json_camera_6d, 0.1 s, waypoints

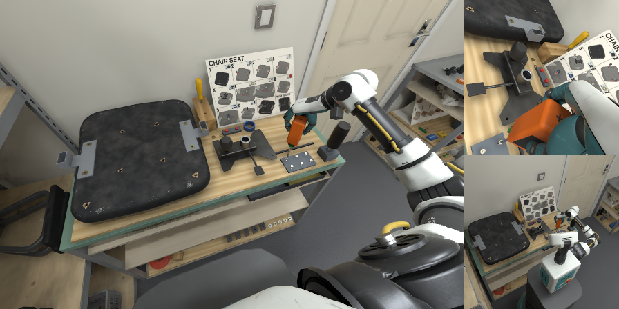R 224 -88 679, 1 61 79, -86 -40 32, 36, tips 14 21 124, 25 71 125, 7 72 126, -10 44 56, -22 42 51. Base. Head -20 50. Camera 677, 0 -63 -78
{"arm": {"position": [0.224, -0.088, 0.679], "rotation": [-0.513, 0.681, -0.523, -0.859, -0.401, 0.320], "gripper": 0.036, "thumb": [0.014, 0.021, 0.124], "index": [0.025, 0.071, 0.125], "middle": [0.007, 0.072, 0.126], "ring": [-0.010, 0.044, 0.056], "little": [-0.022, 0.042, 0.051]}, "base": [0.000, 0.000, 0.000], "head": [-0.348, 0.873]}

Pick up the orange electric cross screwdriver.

{"arm": {"position": [0.225, -0.087, 0.680], "rotation": [-0.513, 0.679, -0.524, -0.858, -0.402, 0.320], "gripper": 0.021, "thumb": [0.017, 0.054, 0.113], "index": [0.022, 0.054, 0.120], "middle": [0.006, 0.055, 0.120], "ring": [-0.010, 0.044, 0.056], "little": [-0.021, 0.041, 0.052]}, "base": [0.000, 0.000, 0.000], "head": [-0.340, 0.874]}
